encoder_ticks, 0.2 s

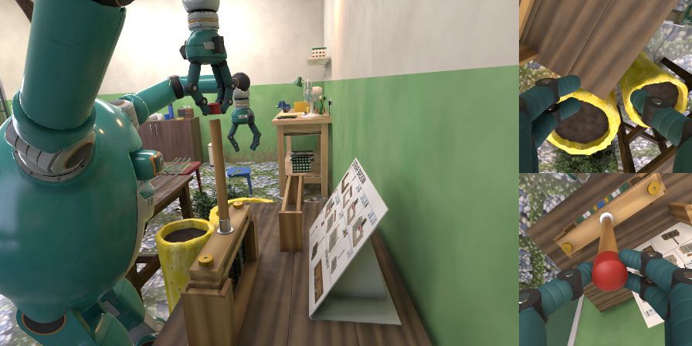R joints 148 75 -90 114 135 -98 32, 328 -161 466, 0 0 -100, 79 62 0, 20, tips 0 -17 144, 12 19 146, -12 20 146. L joints 107 84 -82 105 -74 88 -127, 465 304 284, 0 -1 -100, -99 -16 0, 45, tips 0 32 145, 12 -31 147, -12 -31 147. Torso joints 454. Base. Camera 290 -819 504, 19 94 -28, 98 -21 -6
3737,2903,1027,3344,3579,938,2415,20,0,-17,144,12,19,146,-12,20,146,3268,3001,1120,3240,1206,3053,608,45,0,32,145,12,-31,147,-12,-31,147,454,0,0,2048

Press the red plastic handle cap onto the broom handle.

3728,2906,1026,3359,3571,950,2419,5,0,14,126,12,-8,134,-12,-7,134,3267,3001,1119,3239,1206,3053,608,45,0,32,145,12,-31,147,-12,-31,147,454,0,0,2048
